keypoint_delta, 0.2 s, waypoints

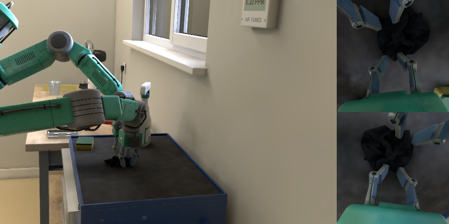R -118 532 1382, -7 98 16, 87 -2 48, 23. L -144 533 1460, 6 98 -17, -94 0 -35, 24. Base. Camera 1506, 1 23 97, 100 -6 0

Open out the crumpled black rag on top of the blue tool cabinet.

R499502500511499505494499496 L499503500512499504493499497 B500500500
